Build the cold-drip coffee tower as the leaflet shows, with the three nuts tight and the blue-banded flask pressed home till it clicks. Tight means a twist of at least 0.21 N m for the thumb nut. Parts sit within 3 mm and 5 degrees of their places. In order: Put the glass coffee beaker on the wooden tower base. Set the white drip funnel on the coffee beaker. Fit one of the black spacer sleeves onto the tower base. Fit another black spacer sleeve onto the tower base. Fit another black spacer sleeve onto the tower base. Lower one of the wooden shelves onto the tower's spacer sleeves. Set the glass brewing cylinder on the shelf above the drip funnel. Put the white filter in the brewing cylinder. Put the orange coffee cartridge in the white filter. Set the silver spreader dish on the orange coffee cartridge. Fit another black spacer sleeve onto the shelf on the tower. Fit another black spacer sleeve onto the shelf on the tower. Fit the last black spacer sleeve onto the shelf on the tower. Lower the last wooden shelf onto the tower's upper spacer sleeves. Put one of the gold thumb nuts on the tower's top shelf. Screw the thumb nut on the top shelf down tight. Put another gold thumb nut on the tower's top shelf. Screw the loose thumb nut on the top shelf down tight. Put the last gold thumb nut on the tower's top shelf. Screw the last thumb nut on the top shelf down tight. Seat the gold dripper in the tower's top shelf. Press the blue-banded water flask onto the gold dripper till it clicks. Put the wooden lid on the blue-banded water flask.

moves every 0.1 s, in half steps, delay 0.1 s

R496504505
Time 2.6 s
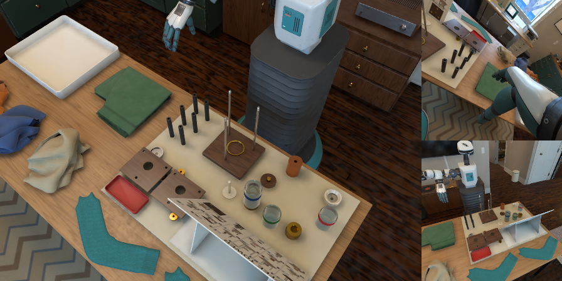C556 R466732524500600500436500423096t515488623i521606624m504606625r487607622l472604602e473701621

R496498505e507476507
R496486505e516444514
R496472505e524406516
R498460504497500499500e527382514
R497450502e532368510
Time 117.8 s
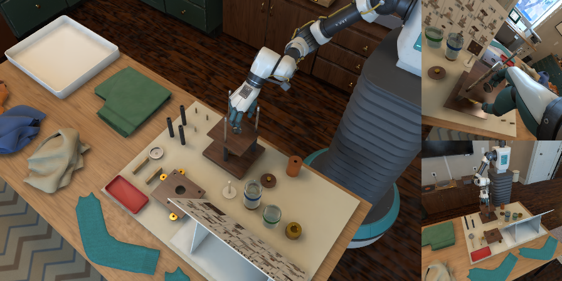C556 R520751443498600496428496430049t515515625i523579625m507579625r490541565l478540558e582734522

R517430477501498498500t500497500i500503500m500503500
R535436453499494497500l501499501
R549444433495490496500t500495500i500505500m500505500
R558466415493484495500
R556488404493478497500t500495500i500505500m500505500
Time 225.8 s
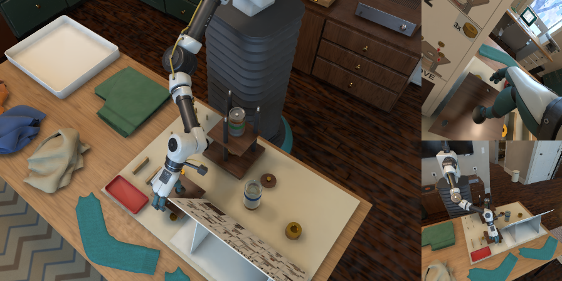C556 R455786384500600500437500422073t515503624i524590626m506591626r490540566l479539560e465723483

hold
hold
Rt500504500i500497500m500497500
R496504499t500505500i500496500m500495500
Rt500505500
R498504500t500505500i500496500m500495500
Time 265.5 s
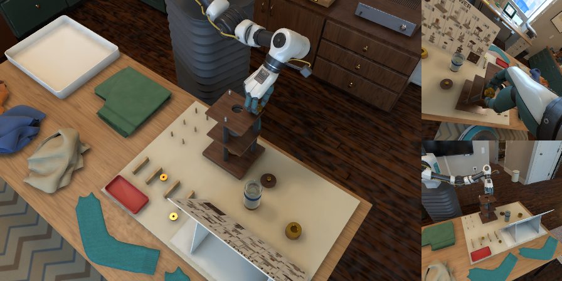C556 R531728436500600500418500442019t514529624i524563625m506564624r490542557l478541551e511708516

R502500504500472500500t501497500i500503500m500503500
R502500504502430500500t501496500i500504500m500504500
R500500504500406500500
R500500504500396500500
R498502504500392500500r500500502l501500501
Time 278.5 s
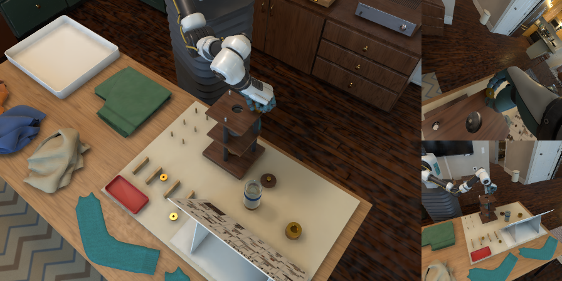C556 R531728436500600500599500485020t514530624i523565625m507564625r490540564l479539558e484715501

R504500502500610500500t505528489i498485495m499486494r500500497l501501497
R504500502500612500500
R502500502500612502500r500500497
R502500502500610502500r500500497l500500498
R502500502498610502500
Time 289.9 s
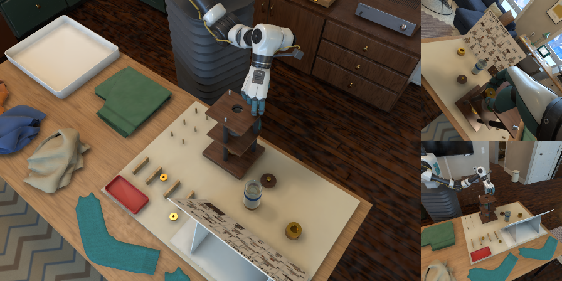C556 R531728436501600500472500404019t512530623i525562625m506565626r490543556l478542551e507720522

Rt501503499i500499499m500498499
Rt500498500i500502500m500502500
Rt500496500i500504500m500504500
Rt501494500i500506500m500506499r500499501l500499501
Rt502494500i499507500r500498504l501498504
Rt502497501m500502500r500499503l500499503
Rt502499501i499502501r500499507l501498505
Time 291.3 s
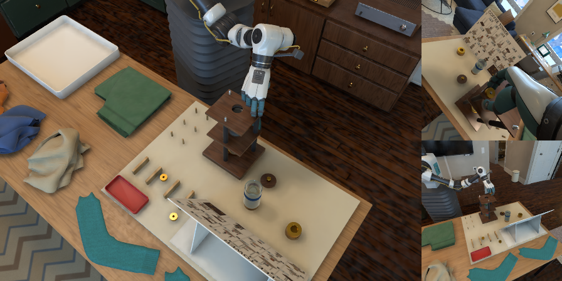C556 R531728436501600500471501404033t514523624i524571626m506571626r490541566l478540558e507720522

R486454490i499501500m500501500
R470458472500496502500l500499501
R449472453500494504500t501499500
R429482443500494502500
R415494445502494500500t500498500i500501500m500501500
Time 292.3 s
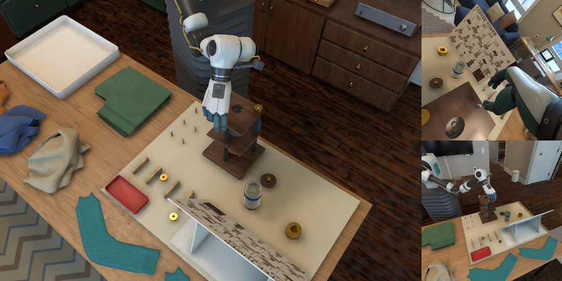C556 R499722417502600504479505402038t515521624i523573626m506574626r490541566l478539560e484718503

R414564495504496498500t500498501i500501500m500501500
R418572497t500498501
R424576497t500498500i500501500m500501500
R426582497
R430586497500504500500
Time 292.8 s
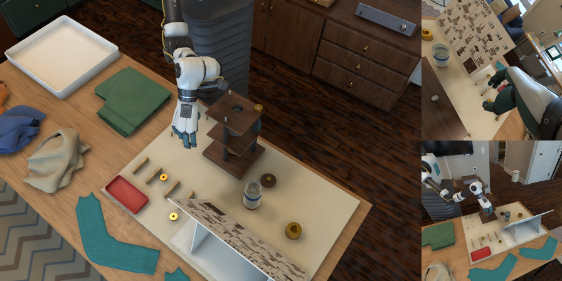C556 R476739415503600507482508402041t515518625i523574626m506575626r490541566l478539560e461727504

R438586493498506500500
R444586491496508500500
R444590489496512502500
R444592487494512502500
R444596489492512504500
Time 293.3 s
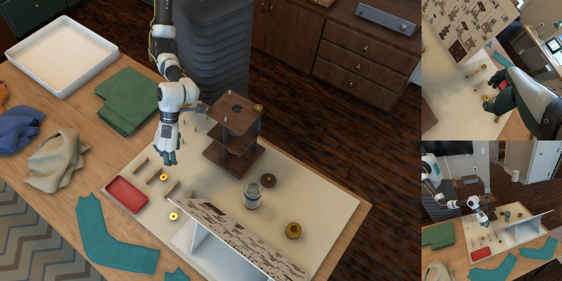C556 R459762412503600506476507403042t515518624i523575626m506575626r490541566l478539560e448732510

R448592491492510504500
R456580493494510504500
R470558496494506504500
R486530500
hold
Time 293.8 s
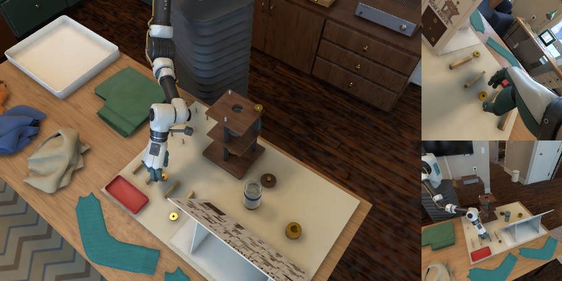C556 R447784409501600501468501405042t515518624i523575626m506575626r490541566l478539560e445734513

hold
hold
R504518502
R504534502
R502542502
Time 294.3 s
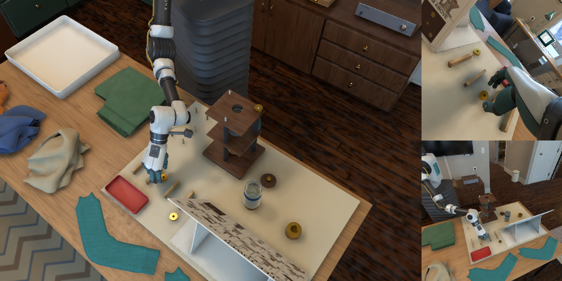C556 R446787409500600500468500405042t515518624i523575626m506575626r490541566l478539560e445735513

R502536500
R502522500
R502508500
R500502502500502500500
Rt500506500i500494500m500494500
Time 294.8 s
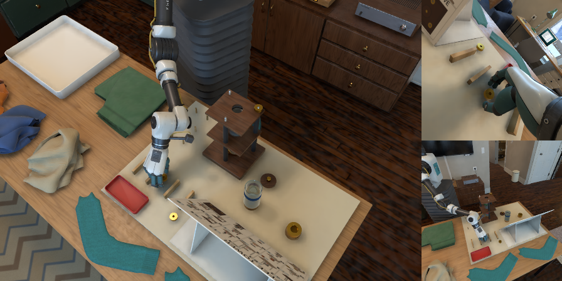C556 R446793409500600500468500405042t515518624i523575626m506575626r490541566l478539560e448734512

hold
Ri500493500m500494500
Rt500504500i500493500m500494500
Rt500504500i500493500m500494500
Rt500504500i500493500m500494500
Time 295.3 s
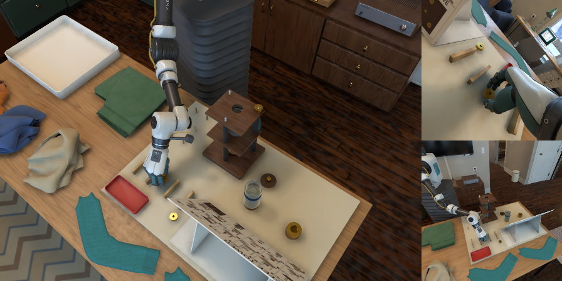C556 R446793409500600500467500406027t515524624i523566626m506567626r490541566l478539560e448734512

Rt500505500i500493500m500494500
Rt500499500i500499499m500497499
Rt501507498i499495498m500497498r500500499l501500499
Rt501515496i499493497m500495497r500500497l501500497
Rt502520494i499491497m500493497
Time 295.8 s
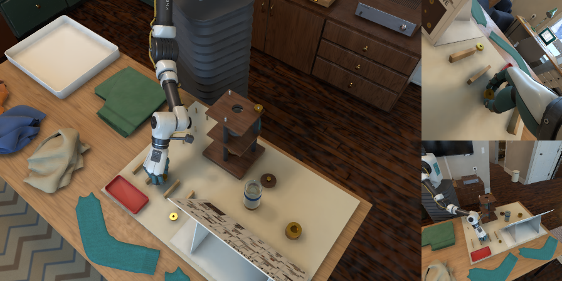C556 R446793409500600500467500406022t515525624i524562626m506562625r490540566l479539559e448734512

Ri499490497r500500497
Rt502518495m499492497r500500497l501501497
hold
Rr500500497
Rm500492497r500501497l500500498
hold
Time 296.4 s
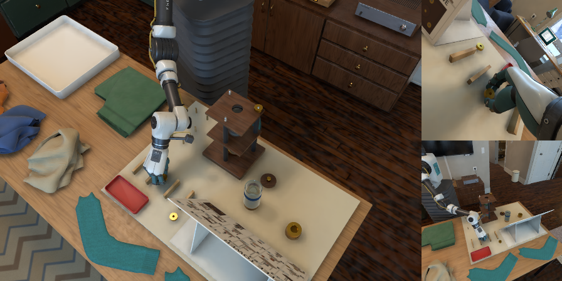C556 R446793409500600500467500406020t515527624i525562626m506562625r490540561l479540555e448734512

R502494502r500501497l500500498
R508468500500496500500
R516436498500490498500
R530414494502480496500t503517496i497490497r500501498l500501499
R544408497504474494500
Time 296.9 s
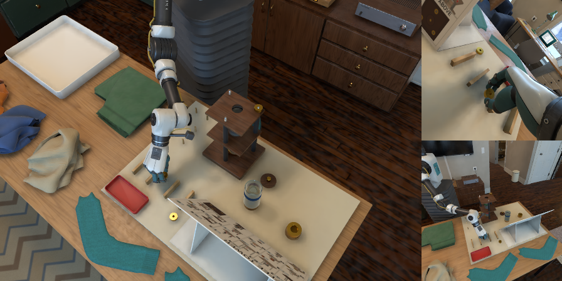C556 R448787409501600500470500405020t515527624i525562626m506562625r490541557l479540552e446735513

R554406499504470494500
R560408503504466494500
R562410507504466496500
R564412511504464498500
R566414515504464500500
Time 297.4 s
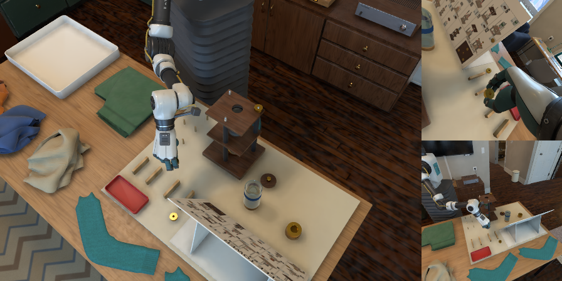C556 R462762409505600504498504400020t515527624i523562626m506562625r490542556l478541551e445731509

R566412517504464500500
R566416519504464500500
R566418523502464500500
R568418525500464502500
R570420527500464502500
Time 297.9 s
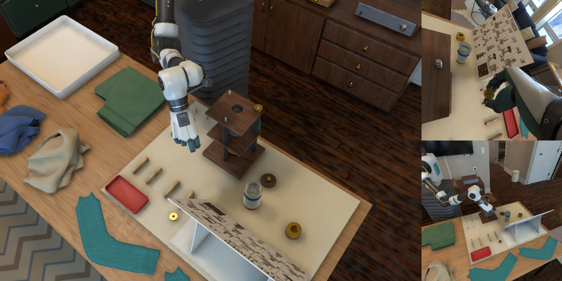C556 R479740413502600508530507405020t516527624i523562626m506562625r490542556l478541551e453725502

R576424533498464500500
R575432539494464500500t501518494m500493497r500501500l500501500
R573450543492468500500
R567468541490472498500
R546494531494482498500
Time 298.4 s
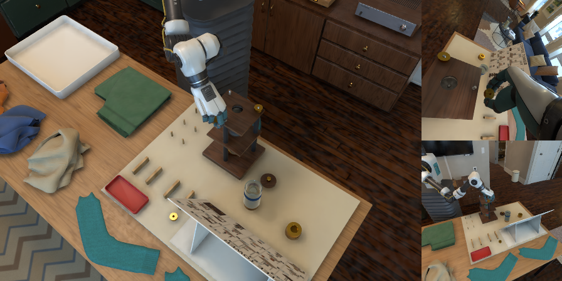C556 R498721422499600504559504419020t515527624i523562626m506562625r490543556l478542551e466720500

R524512518496492498500t501515497i499490497m500494498
R508514508t501512497i499491497m500495498
hold
Ri499492498
Rt502513497
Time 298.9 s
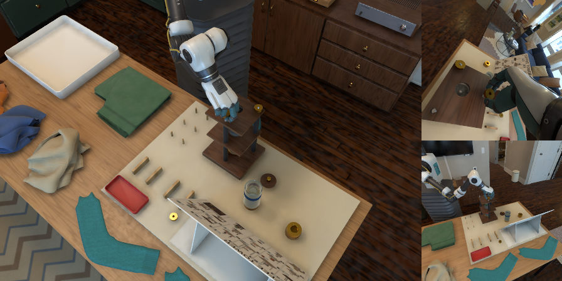C556 R504722426500600500565500424020t514527624i524561626m506562625r490543556l478542551e469723502

hold
R500502502
R500506502
R500510504
R500512504
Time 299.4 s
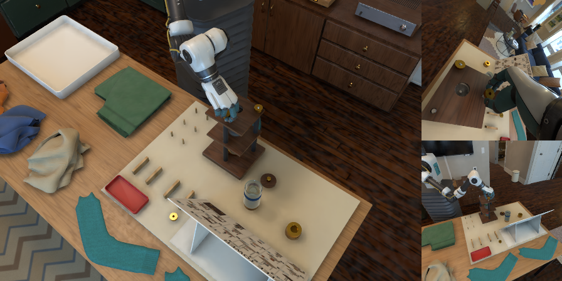C556 R504722425500600500565500424020t515527624i525561626m506562625r490543556l478542551e469723502

R500512504
R500512502
R500510502
R500510504
R502512504
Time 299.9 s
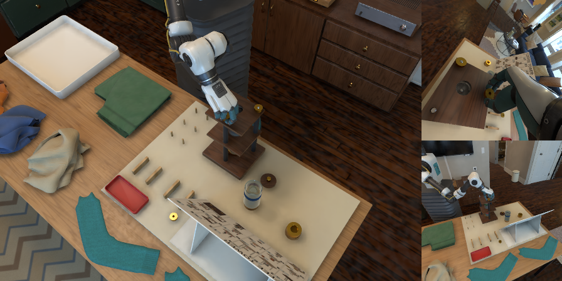C556 R504725425500600500565500424020t515527624i525561626m506562625r490543556l478542551e468725503

R502510504
hold
Rt503514496i498492497
Rt503516496i498491497
Rt504518495i497490496m500493497
hold
R500502504m500494498
R498502506500524500500
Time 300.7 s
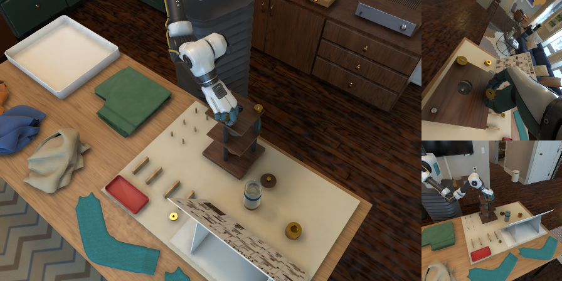C556 R504727426500600500565500424020t515527624i523561626m507562625r490543556l478542551e468725504

R498502504500564500500t503519494i499489496m499493497
R500502504500592500500i498488496m499492497
R502502504500602502500
R502502504500602502500i497487496
R502502502500602502500
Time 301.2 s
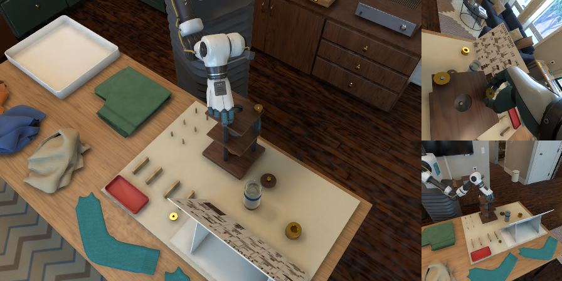C556 R504727426501600500505500400019t515528624i524562626m506562625r490543556l478542551e480727509

R502502504500602502500t503520495i498487496
R502502504500602502500
R502502504500604500500
R502502504500602500500t503517495i498489496m500493497
R502502504500578502500t502508498i499495499m500496499
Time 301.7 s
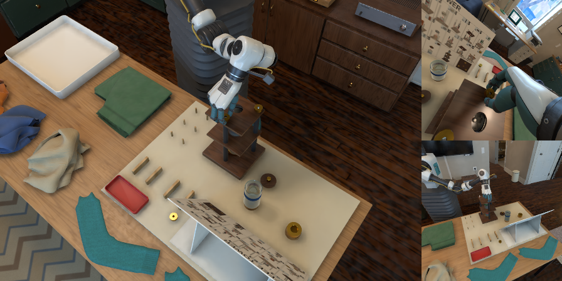C556 R504727426501600500423501436019t514528624i524562626m506562625r490543556l478542551e495717509

R502504504500544502500t501500500i500501500m500500499
R502506504500490500500t500498500i500502500m500502500
R502506502500436500500t501496500i500504500m500504500
R502504502500402500500t500494500i500508500m500507500r500499502l500499502
R500500504500392500500t500496500m500507500r500497504l501498503
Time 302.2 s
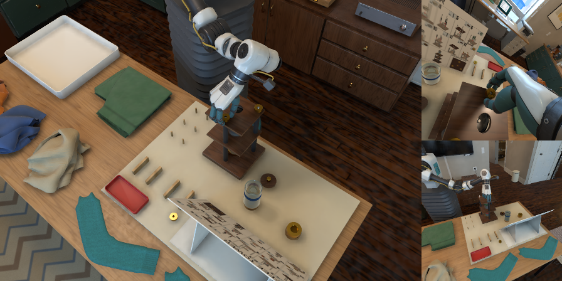C556 R504728426500600500425500434026t515524624i524565626m506566626r490543556l478542551e497714508

R500498504500390500500t501500500i500504500m500504500r500498506l501497504
R500498504500390500500t500502500i500500499m500501500r500499503l501499505
R500500502498388500500m500499500r500500502
R500500502498388498500t500501500r500500502l500500503
R500500502500390498500
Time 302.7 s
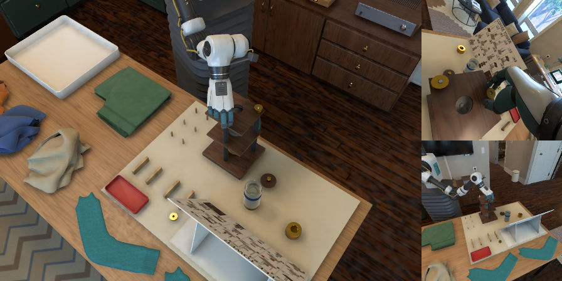C556 R504728426500600500516500401032t515523624i524570625m506570625r490541562l479539557e483727510

R500498502500390500500r500500502l500500502
R500498504500388500500r500500502
R502498504502388498500r500500502
R500500504502392498500t500505500i500496500m501495500r500500502
R500500502502394498500
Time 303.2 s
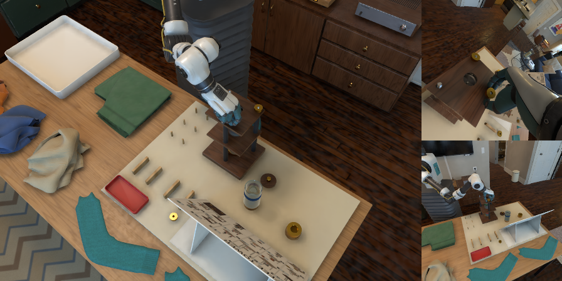C556 R504728426499600500592501461031t515524624i524570625m506570625r490540565l478539559e464721500

R500498502502410498500t500505500i500496500m500495500
R502498502500448498500t500502500i500496500m500495500
R502500504500498498500t500499500i500496501m500499500
R500500504500550500500t499506499i500499500m500498499
R498502502500584502500t501519495i499495498m499494497r500500498l500500498
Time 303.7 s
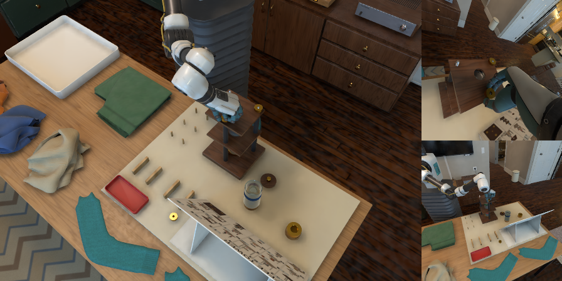C556 R504727426500600500600500503024t515525625i524564626m507565626r490540566l479539560e466709493

R500502504500600500500t503529490i498490496m499488495r500500497
R502500504500610500500t504528489i498487495m499486494l501500497
R504500502500612500500t504528489i498486495m500485494r500500497
R504500500498612500500t504527490r500500497l501501498
R504500500498610502500l501500498
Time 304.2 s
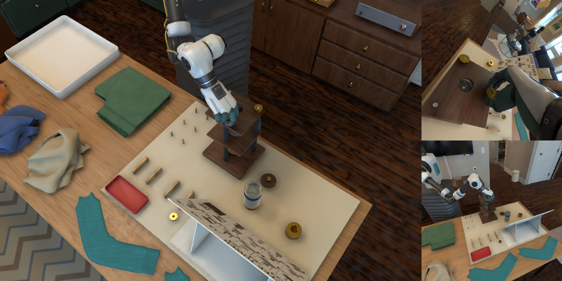C556 R504728426501600501561500421019t515530624i525564625m506564625r490540562l479539556e467725504

R504500502500610502500t504526490i497488496m499487495r500500497l500500498
R504500502500610502500t503524491i497489496m499489495l500500498
R502500500500610502500t503522492i498490497m499489496r499500497l500500498
R502500500500612502500t503521493i498491497m500490496l500501498
R502500502500612502500m500491496r500501498l500501498
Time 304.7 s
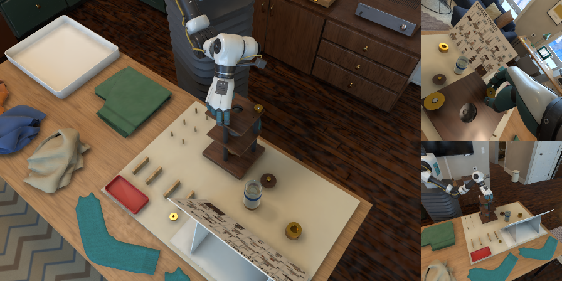C556 R504728426501600500466501406019t515529624i524563625m506563625r490540558l479540553e488726511

R502500502502610502500
R502498502502600502500t503516495i499493498m500493497r500501499
R500498502500568502500t501505499i500498500m500497500r499500500
R500498502500524502500t500499500i500501500m500501500r500499501l500500501
R502498502502466502500t500497500i500503500m500503500r500499501
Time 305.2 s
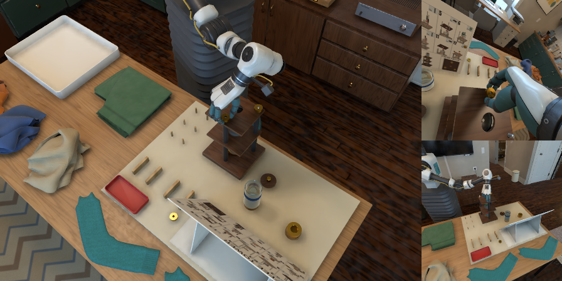C556 R504728426501600499409500459021t514528624i524564625m506564626r490541557l479541552e498710506

R502500502502420500500t501496500i500505500m500505500
R500502504500398500500t501496500i500506501m500505500r500500503l501498502
R500500504500390500500i500503501r500499504l501498503
R500500504500390500500t500499500i500501500l501498503
R500500504498390500500r500501504l500500502
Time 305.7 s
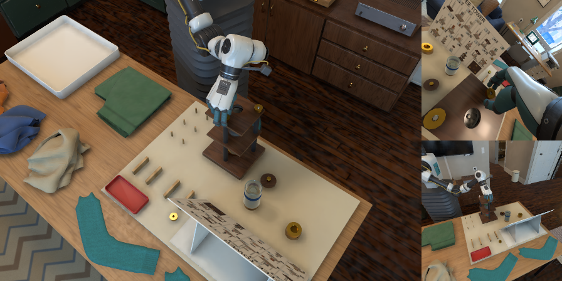C556 R504727426500600501464501407032t515523624i524570626m506570626r490539561l479539555e491723511

R500500504498390500500t500501500r500501504l500501503
R502500504500388500500l500501503
R502500502500388500500
R502500502502390498500r500500501
R502498504502388498500l500500501
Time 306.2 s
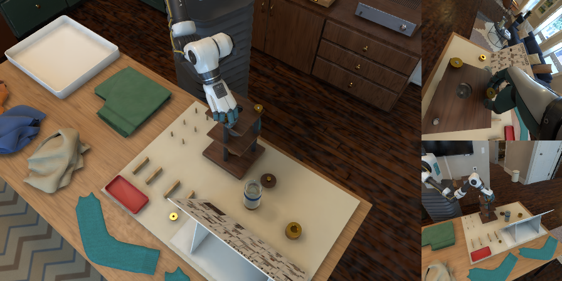C556 R504728426499600500560500420031t515524624i524569625m506570626r490540565l479540559e472727506

R500500504502390498500t500505500i500496500m501495500
R500500502502392498500
R500498502502396498500t500505500i500496500m500495500
R500496502500424498500t500500499i500496500m500495500
R502498504500464498500t500506499i500498500m500497499
